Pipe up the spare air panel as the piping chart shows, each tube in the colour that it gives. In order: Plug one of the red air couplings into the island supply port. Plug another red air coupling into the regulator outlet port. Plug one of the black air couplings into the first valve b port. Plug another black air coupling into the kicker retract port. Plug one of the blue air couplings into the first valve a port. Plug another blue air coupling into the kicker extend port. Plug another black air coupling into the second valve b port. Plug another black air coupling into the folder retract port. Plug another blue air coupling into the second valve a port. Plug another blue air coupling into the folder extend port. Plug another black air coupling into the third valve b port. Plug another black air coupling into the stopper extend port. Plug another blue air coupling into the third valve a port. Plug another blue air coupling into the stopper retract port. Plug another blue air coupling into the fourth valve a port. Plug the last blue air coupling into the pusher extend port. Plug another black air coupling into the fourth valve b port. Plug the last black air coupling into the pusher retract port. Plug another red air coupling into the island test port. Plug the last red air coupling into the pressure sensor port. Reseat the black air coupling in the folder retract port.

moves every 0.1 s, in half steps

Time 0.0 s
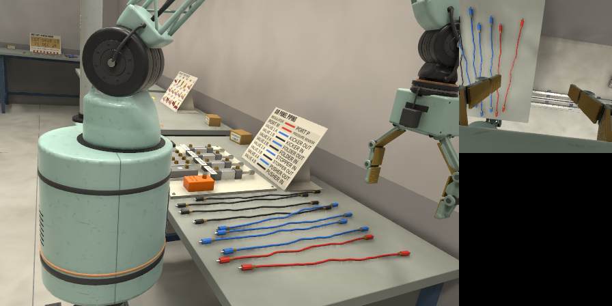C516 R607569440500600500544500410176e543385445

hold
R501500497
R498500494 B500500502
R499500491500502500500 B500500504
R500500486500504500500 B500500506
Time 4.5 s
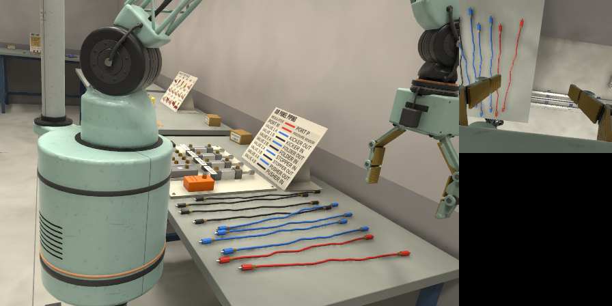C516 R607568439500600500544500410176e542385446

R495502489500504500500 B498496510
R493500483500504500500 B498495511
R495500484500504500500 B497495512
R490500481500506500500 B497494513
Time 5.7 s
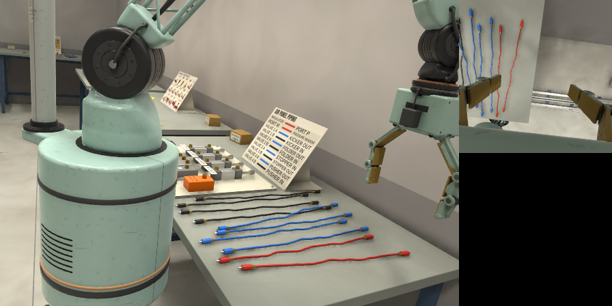C516 R607569439500600500544500410176e545384442

R489500472500508500500 B493490521
R489500472500508500500 B493490523
R490500471500508500500 B493490523
R489498472500510500500 B493490523
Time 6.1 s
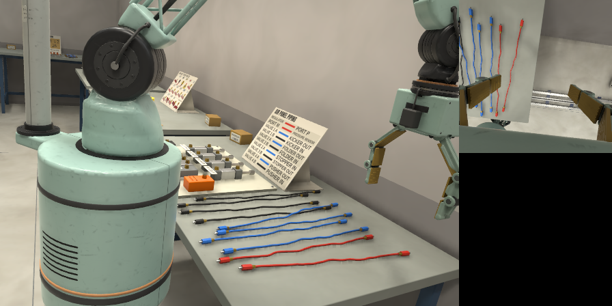C516 R607569439500600500544500410176e546383440

R490500471498510501500 B492490523
R492500469498510501500 B491490524
R492500469500510500500 B491490524
R492500469500510500500 B492490524
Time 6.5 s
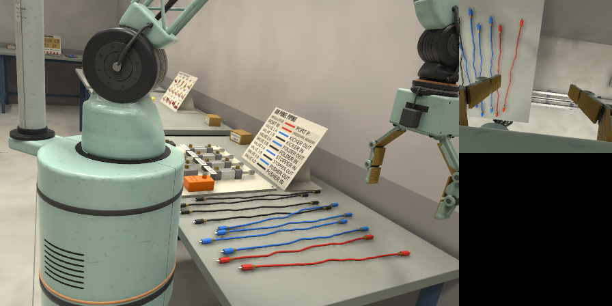C516 R607569439500600500544500410176e547383438

R490500471500508500500 B492490525
R490500471498508501500 B491490525
R491500468498510501500 B490491524
R493500471500510500500 B490491524
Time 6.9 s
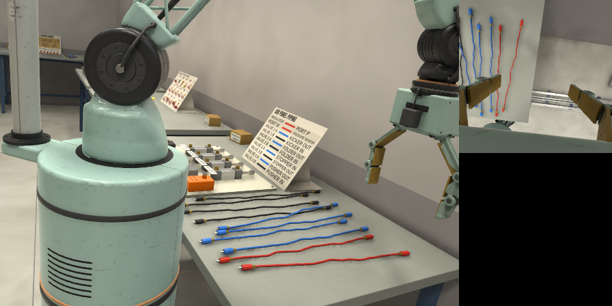C516 R607569439500600500544500410176e548382437

R491500472500510500500 B491490524
R495500474500510500500 B491491524
R496500472500508500500 B491492523
R494498473500508500500 B491492522
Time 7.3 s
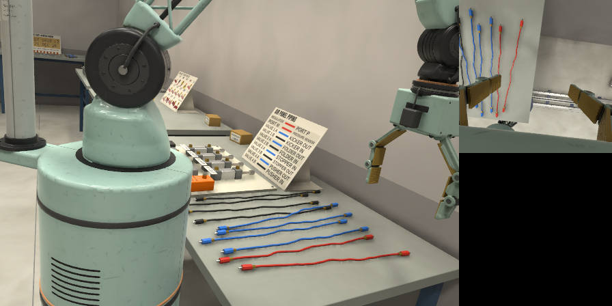C516 R607568439500600501544500410176e549381435

R497502473498508501500 B490493522
R495502474498508501500 B491493522
R495500474500508500500 B492493521
R498502479500508500500 B491494520
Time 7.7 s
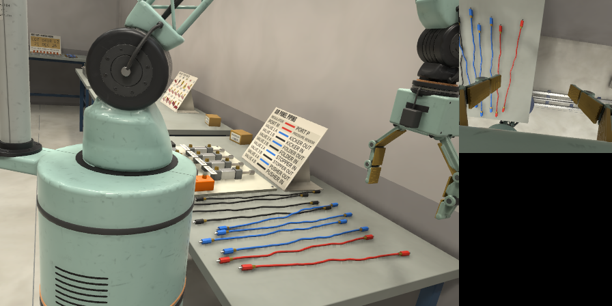C516 R608569440500600500544500410176e550381433

R495498477500508500500 B491494519
R498498479500508500500 B492494518
R500500481498506501500 B493495517
R498500482498506501500 B493496516
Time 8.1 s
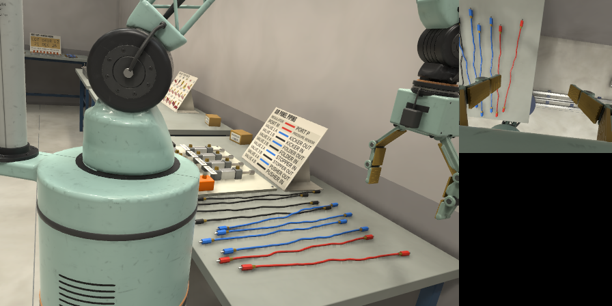C516 R607569439500600500544500410176e551381432

R499500484500506500500 B493496515
R501500483500506500500 B494496514
R499500484500504500500 B494496512
R500500488500504500500 B495497511
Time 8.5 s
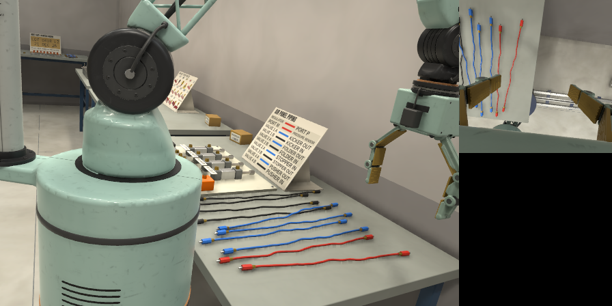C516 R608569439500600500544500410176e551381430

R500500488500504500500 B495498510
R499500491500504500500 B496498509
R499500491 B497497508
R501500494498502501500 B497498506
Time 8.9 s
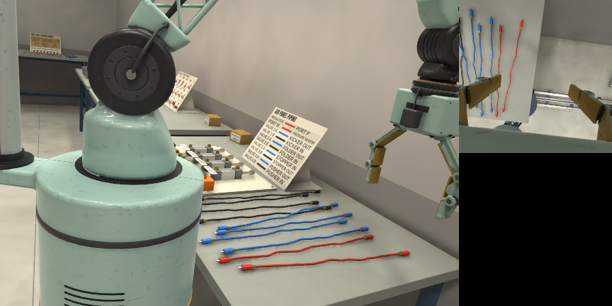C516 R608569439500600501544500410176e552380430

R498500494 B498499505
R499500496500502500500 B499500503
B499500502
R499498498
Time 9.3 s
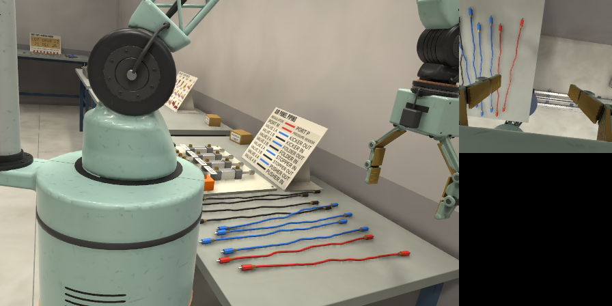C516 R607569439500600500544500410176e552381430

hold
hold
hold
hold
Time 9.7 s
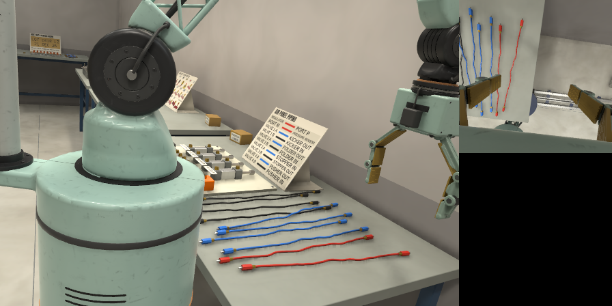C516 R608569439500600500544500410176e552380430

R481498503499500503460
R457496507499500506460
R434492510496500512460
R418492513493500519460
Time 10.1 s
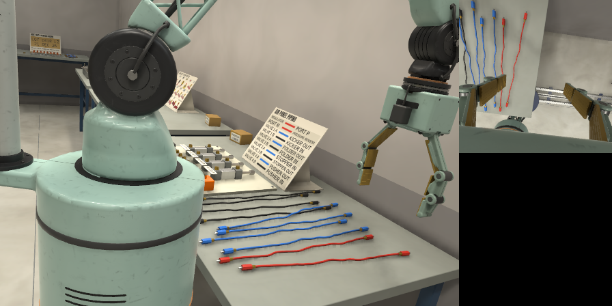C516 R599568441495600499544501410149e549379431

R401492517490500525460
R386490520489498531460
R382490520486498533460
R382490520484500534460
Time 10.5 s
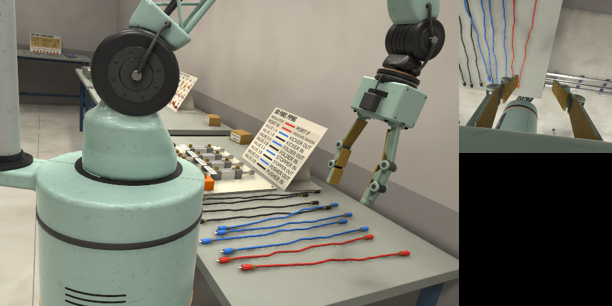C516 R575566445477597490544501410091e545377439

R382490520484500537460
R381490519482500538460
R382492520484500537468
R382492520483500535500
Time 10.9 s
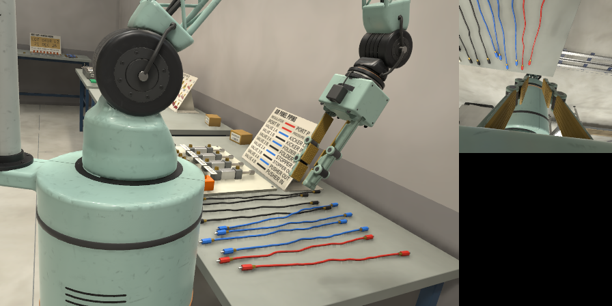C516 R553564448458589479544500410041e546380450

R389492518485500532500
R398494516488502529500
R412494512492504524500
R427494512495504518500
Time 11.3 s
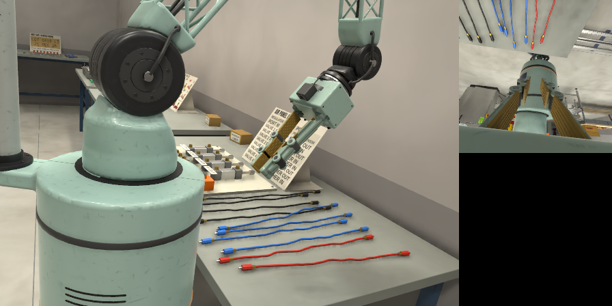C516 R529562452443576470545498411031e547385462

R442494510499502513500
R455496508
R478498503
R491500501
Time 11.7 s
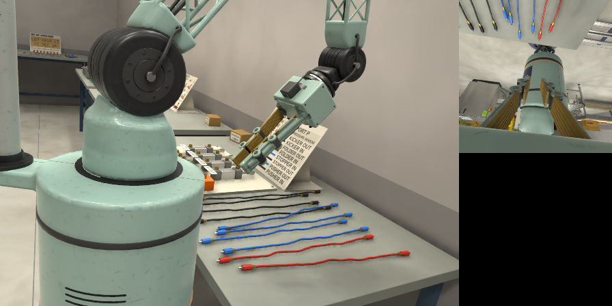C516 R517561454438572469545499411031e545385466

R500500500
hold
hold
R500506500
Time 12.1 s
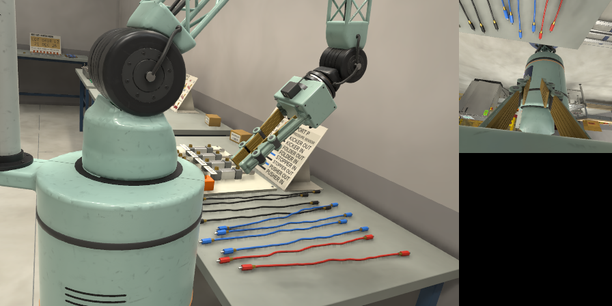C516 R517561454437572469544500410031e546386465

R500514500e500516500
R500524500e496526498
R500532500e496534498
R500542500e501540502
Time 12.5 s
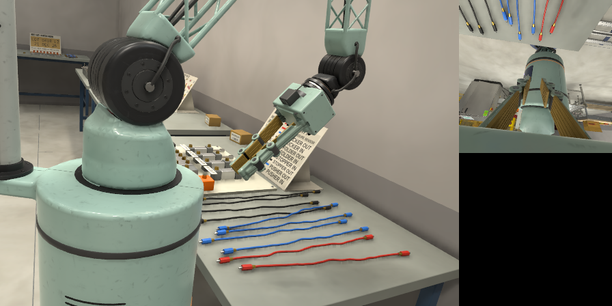C516 R517566454437572469544500410031e546391465

R500552500e509548506
R500548500e508546504
R500542500e501540502
R500538500e497538499
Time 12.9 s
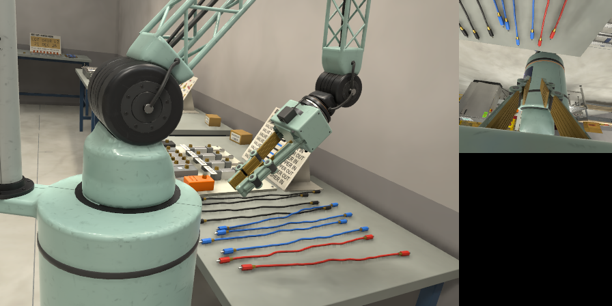C516 R517577454437571469544500410031e548401466

R500540500e497538499
R500542500e500540500
R500538500e499538498
R500536500e496536498
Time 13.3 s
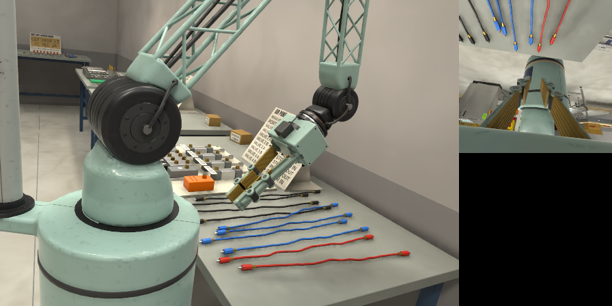C516 R517586454437572469544500410031e548410466

R500540500e497538499
R500542500e500542500
R500538500e499540498
R500538500e499538498
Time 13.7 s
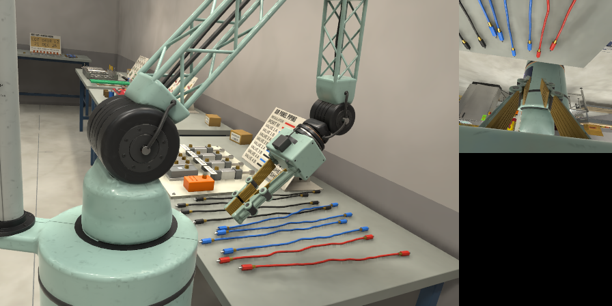C516 R517595454437572469544500410031e547419466

R500540500e500540500
R500542500e500540500
R500540500e497540499
R500538500e496538498
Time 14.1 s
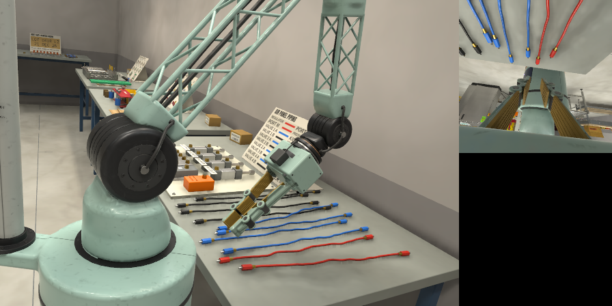C516 R517604454437572469544500410031e548428466

R500540500e499540498
R500540500e500540500
R500540500e500540500
R500536500e496536498
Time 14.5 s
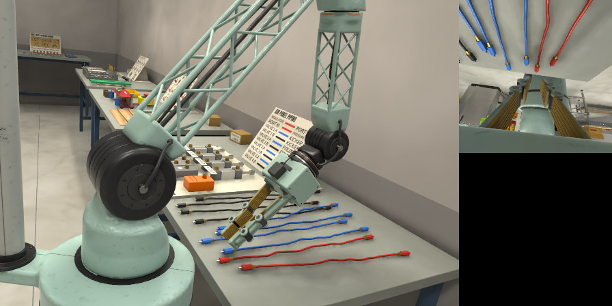C516 R517612454437572469544500410031e548437466

R500528500e488530493
R500516500e489518495
R500506500e496506498
hold
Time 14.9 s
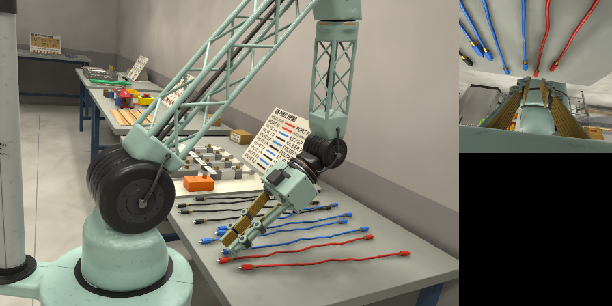C516 R517616454437572469544500410031e546441465

hold
hold
hold
R500504500
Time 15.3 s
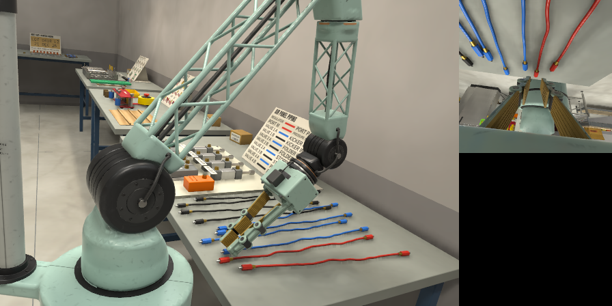C516 R517616454437572469544500410031e546441465

R497508499500502500500
R496510498
R496510498500502500500
R494510499
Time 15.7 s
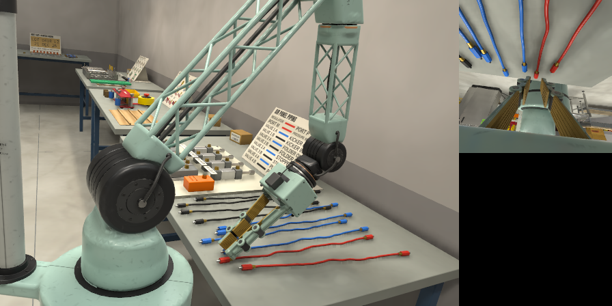C516 R516618454437572470543500410031e548442466

R494510499498502501500
R494510499
R497512499
R496510498
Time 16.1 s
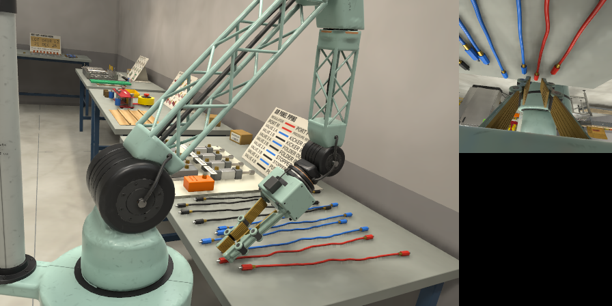C516 R515621453436571470542500409031e550445467

R497510499
R496510498
R496512498
R496512498
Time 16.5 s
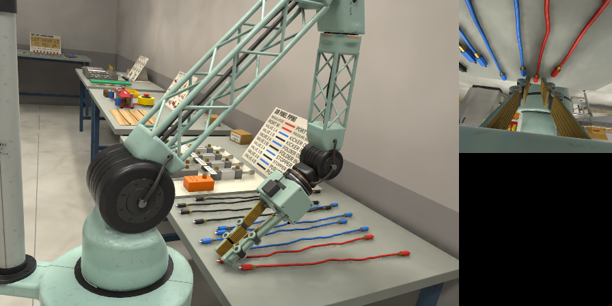C516 R514623453436571470542500409031e552447468

R499508498
R500504500
R500500500
hold
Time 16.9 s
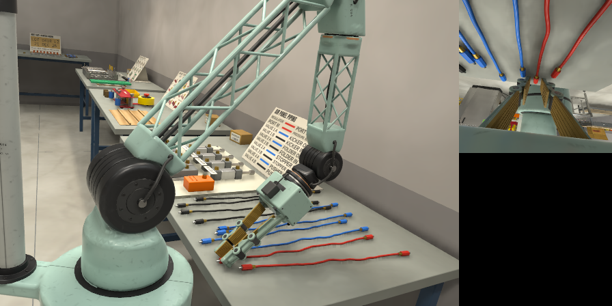C516 R514624453436571470542500409031e553447469

hold
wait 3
R500500500500500500470
hold
hold
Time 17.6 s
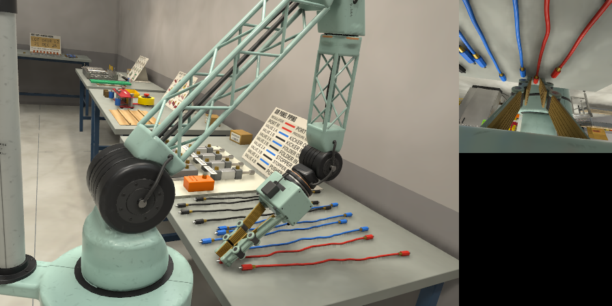C516 R514624453436571470542500409016e553447469

hold
hold
hold
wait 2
R500478500
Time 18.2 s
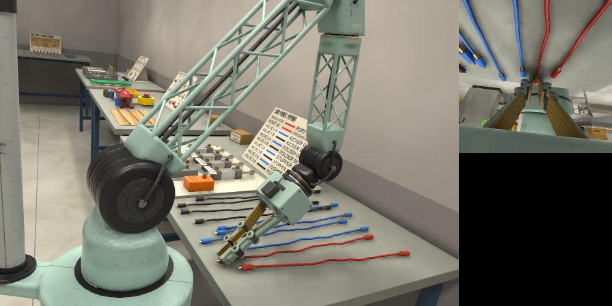C516 R514623453436571470542500409013e553447469

R500454500
R500430500499504498500
R500414500494508499500
R500396500490508499500
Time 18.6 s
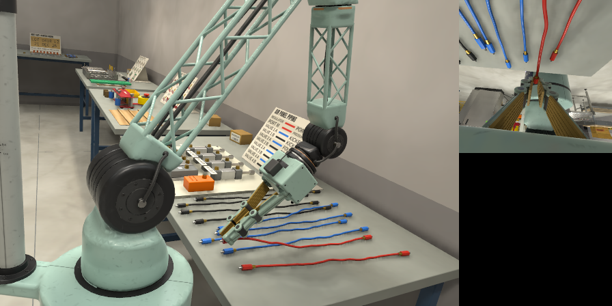C516 R515607453438573472539497408013e539435460

R504384502486506500500
R506380506483502499500
R509380506482498498500
R510378508480494499500
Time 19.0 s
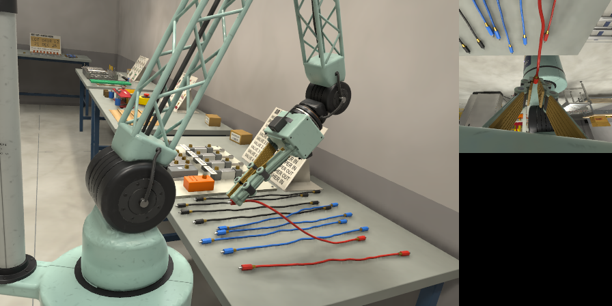C516 R516580454442573465537485408013e514420449

R511376510479492497500
R514378510478490493500
R513378508479492490500
R513378508480498487500
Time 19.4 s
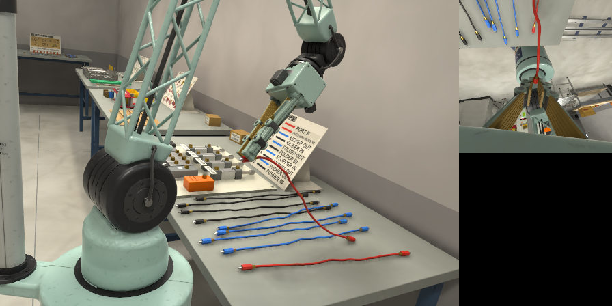C516 R519552456452574453540470413013e493412441

R515378509480506484500
R514378515483518482500
R513380523486528478500
R510388541489540476500
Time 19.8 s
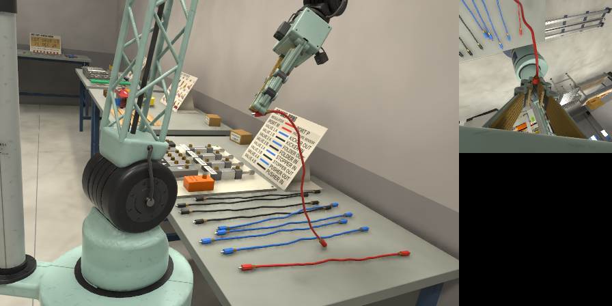C516 R522528460459577452523458412013e478408430

R506402563491548475500
R499426587492552477500
R493450605495554477500
R490472616499556477500
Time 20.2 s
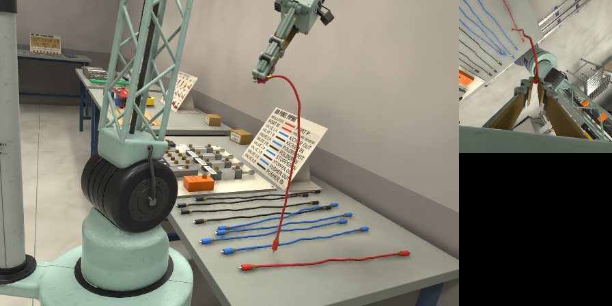C516 R521510481461585464474453416013e475408428

R485488620503556476500
R483498619510552475500
R481502620515546476500
R482502622521534477500
